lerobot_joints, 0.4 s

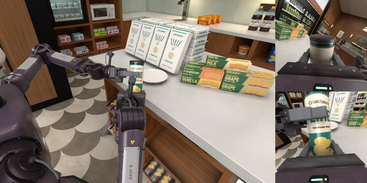R joints 43 39 -13 125 -67 -23 88, 540 -68 937, 69 67 -29, 69 -72 0, 65. L joints 113 46 -107 116 5 -17 130, 571 -54 1015, 63 -78 4, -71 -55 44, 67. Torso joints 457. Camera 180 -550 1335, 51 66 -55, 79 -61 0
{"right_j1.pos": 42.8, "right_j2.pos": 39.2, "right_j3.pos": -13.3, "right_j4.pos": 125.3, "right_j5.pos": -66.7, "right_j6.pos": -22.8, "right_j7.pos": 87.7, "right_grip.pos": 59, "left_j1.pos": 113.1, "left_j2.pos": 46.4, "left_j3.pos": -107.1, "left_j4.pos": 115.9, "left_j5.pos": 5.4, "left_j6.pos": -17.1, "left_j7.pos": 129.9, "left_grip.pos": 61, "t1.pos": 457.5}

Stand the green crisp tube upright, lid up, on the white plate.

{"right_j1.pos": 43.0, "right_j2.pos": 39.2, "right_j3.pos": -13.4, "right_j4.pos": 125.2, "right_j5.pos": -66.9, "right_j6.pos": -22.7, "right_j7.pos": 87.9, "right_grip.pos": 95, "left_j1.pos": 113.1, "left_j2.pos": 46.4, "left_j3.pos": -107.1, "left_j4.pos": 115.9, "left_j5.pos": 5.4, "left_j6.pos": -17.1, "left_j7.pos": 129.9, "left_grip.pos": 50, "t1.pos": 457.5}
